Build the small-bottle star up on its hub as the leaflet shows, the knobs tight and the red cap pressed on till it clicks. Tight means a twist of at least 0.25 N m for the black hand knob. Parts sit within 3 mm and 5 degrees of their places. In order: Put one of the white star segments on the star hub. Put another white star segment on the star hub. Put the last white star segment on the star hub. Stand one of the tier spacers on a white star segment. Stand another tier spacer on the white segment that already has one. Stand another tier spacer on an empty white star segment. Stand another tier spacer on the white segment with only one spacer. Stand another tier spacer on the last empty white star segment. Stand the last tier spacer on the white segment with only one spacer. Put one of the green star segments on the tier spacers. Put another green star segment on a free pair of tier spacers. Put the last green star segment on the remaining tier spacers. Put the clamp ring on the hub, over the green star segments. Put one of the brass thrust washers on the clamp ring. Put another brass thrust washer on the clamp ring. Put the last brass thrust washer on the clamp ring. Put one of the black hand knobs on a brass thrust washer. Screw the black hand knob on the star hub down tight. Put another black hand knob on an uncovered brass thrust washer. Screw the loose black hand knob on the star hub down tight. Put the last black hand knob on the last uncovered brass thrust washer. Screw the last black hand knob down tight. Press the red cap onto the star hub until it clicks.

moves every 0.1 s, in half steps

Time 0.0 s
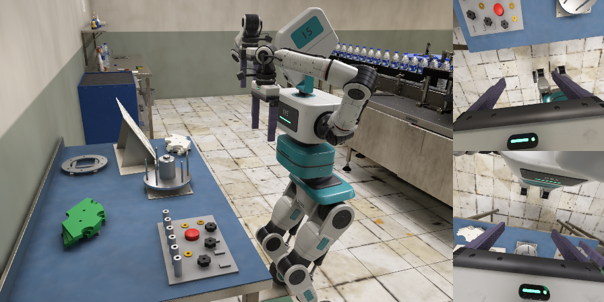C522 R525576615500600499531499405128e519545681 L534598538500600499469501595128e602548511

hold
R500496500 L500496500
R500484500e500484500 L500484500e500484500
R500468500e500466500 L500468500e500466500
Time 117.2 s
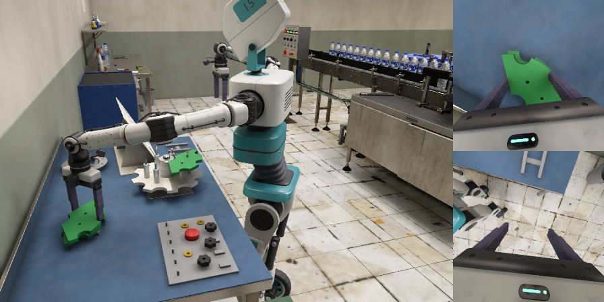C522 R493611717500600500463500593108e562569736 L382666512500600500590500457107e454582499

L504460504500498500500
Re500502500 L510434521500488500500e512468485
L520416540500476500500e516460484
L532412562500458500500e514460485
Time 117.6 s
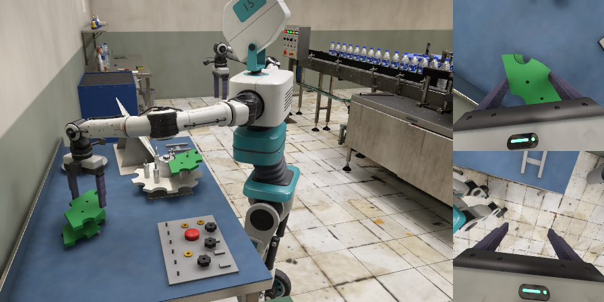C522 R493611717500600500463500593108e561569736 L385653516500600500594500466107e456576496

L540418579500442500500
L547426591500436498500
L550434598500438498500
L552442604500442498500
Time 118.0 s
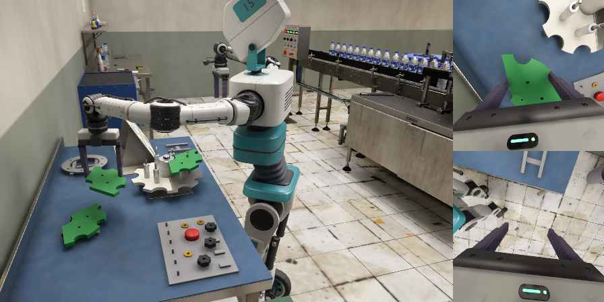C522 R493611717500600500463500593108e561569736 L394637535499600500599501511107e458570495

L553448606500444498500
L555454608502444498500e481474530
L555460610502442498500e480468536
L557466610500442498500e475468546
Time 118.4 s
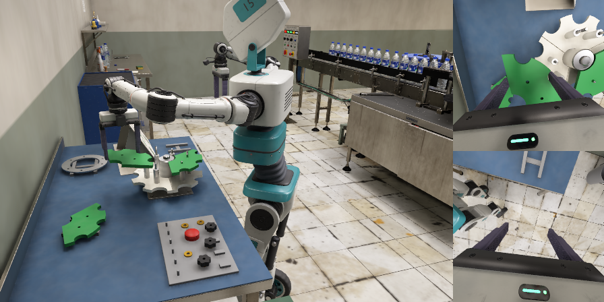C522 R493611717500600500463500593108e561569736 L406627558499600500586501552107e454564501

L557470612500440498500e472470555
L556478614500436498500e471472561
L557486612500432498500e473474568
L554496602502434500500e477478566
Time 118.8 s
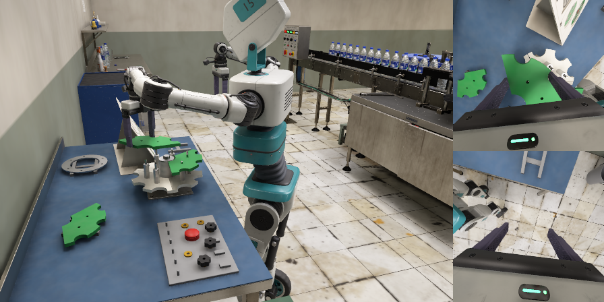C522 R493611717500600500463500593108e561569736 L418622582500600499551501586107e449558514

L547508589502440500500e482484560
L534524564502460498500e485494547
L520532540502482498500
L508530519502494498500
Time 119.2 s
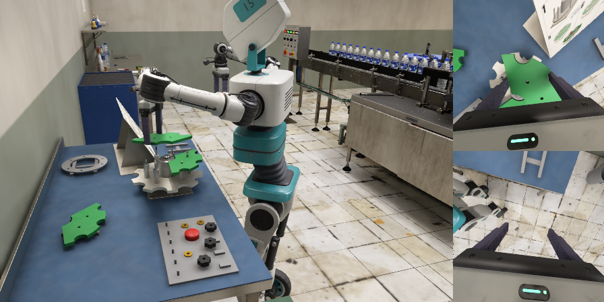C522 R493611717500600500463500593108e561569736 L426626596499600500523500597107e445556524

L504520504
L500508500
hold
hold
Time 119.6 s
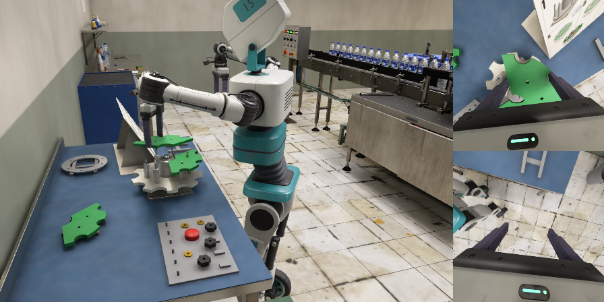C522 R493611717500600500463500593108e561569736 L426629597500600500522500597107e445557525

hold
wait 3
L500508500
L502520500
L502522500
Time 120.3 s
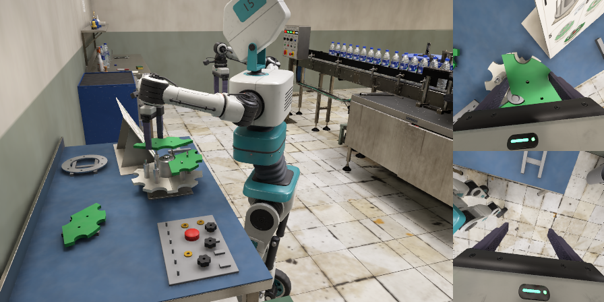C522 R493611717500600500463500593108e561569736 L426632597500600500522500597107e445558525

L500518500
L500516500
L500518500
L500518500
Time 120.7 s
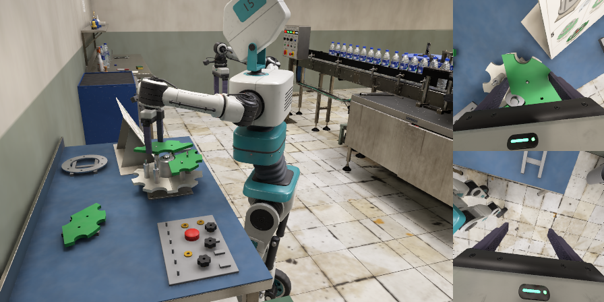C522 R493611717500600500463500593108e561569736 L426636597500600500522500598107e444560525

L500518500
L500518500
L502518500
L502516500
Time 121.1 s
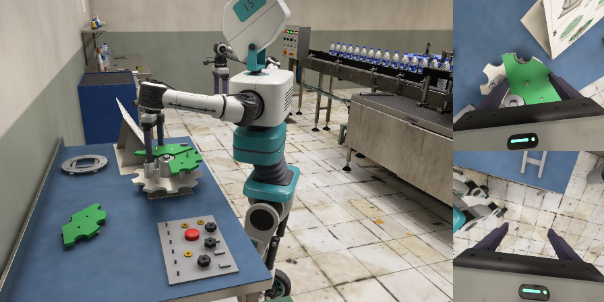C522 R493611717500600500463500593108e561569736 L426641597500600500522500597107e443562525

L500512500
L500506500
L500502500
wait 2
L500500500500500500514
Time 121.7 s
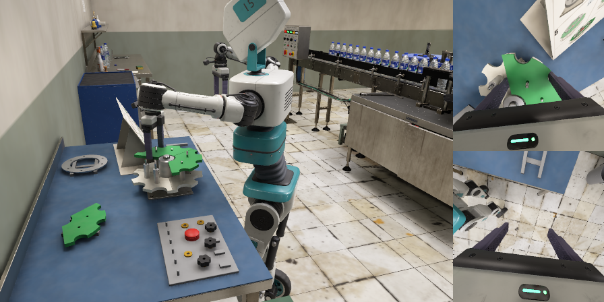C522 R493611717500600500463500593108e561569736 L426642597500600500522500597107e443563525

L500500500500500500511
hold
hold
hold
hold
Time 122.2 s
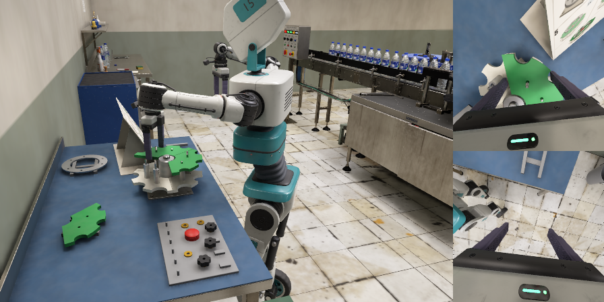C522 R493611717500600500463500593108e561569736 L426642597500600500522500598118e443563525

L500490500
L500470500
L493456485500490500505
L484454460500474500500e515478467
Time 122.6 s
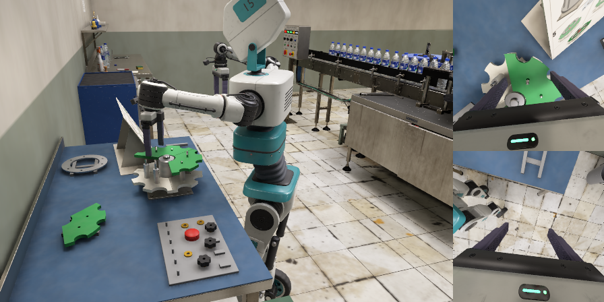C522 R493611717500600500463500593108e561569736 L426638597500600500522500598118e444561524

L471468431500452500500e524482446
L462486404500428500500
L453502387500416500500
L448512378500416500497
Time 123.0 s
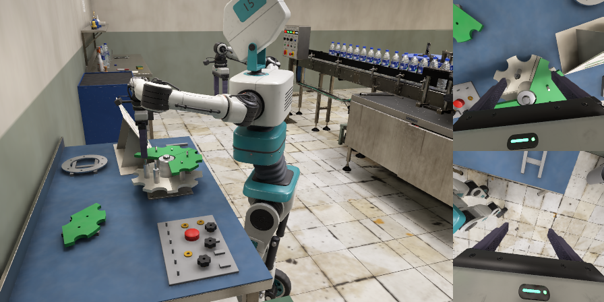C522 R493611717500600500463500593108e562569736 L418633577500600501471499596123e450561509

L447520374498422500500e537518433
L449526374498426500500e536518443
L449528374498428500500e533520451
L449532374500430500500e528520461
